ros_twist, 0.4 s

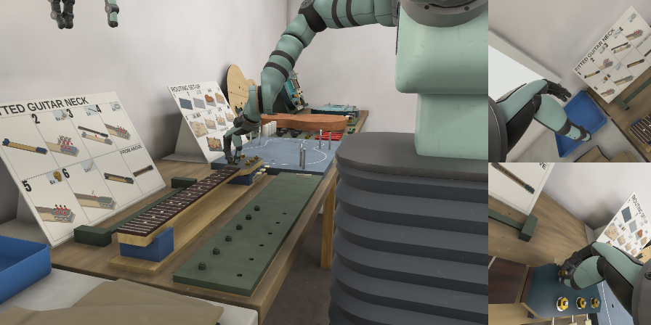R 484 -286 58, 0 1 -100, 87 -50 0, 5, tips 12 29 104, 20 47 106, 5 48 105. L 501 254 389, 0 0 -100, -100 0 0, 70, tips 12 2 105, 18 -80 105, 3 -81 105. Base. Camera 77 774 329, 32 -92 -24, -94 -33 0

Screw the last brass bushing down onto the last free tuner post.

right_twist: {linear: {x: -0.001, y: 0.002, z: 0.000}, angular: {x: -0.01, y: 0.00, z: -0.05}}
right_gripper: {position: 0.000}
right_thumb: {thumb_x: 0.000, thumb_y: 0.009, thumb_z: -0.003}
right_index: {index_x: 0.000, index_y: -0.006, index_z: -0.003}
right_middle: {middle_x: 0.000, middle_y: -0.003, middle_z: 0.000}
left_twist: {linear: {x: -0.001, y: 0.000, z: 0.000}, angular: {x: 0.00, y: 0.00, z: 0.00}}
left_gripper: {position: 0.070}
left_thumb: {thumb_x: 0.000, thumb_y: 0.000, thumb_z: 0.000}
left_index: {index_x: 0.000, index_y: 0.000, index_z: 0.000}
left_middle: {middle_x: 0.000, middle_y: 0.000, middle_z: 0.000}
cmd_vel: {linear: {x: 0.000, y: 0.000}, angular: {z: 0.000}}
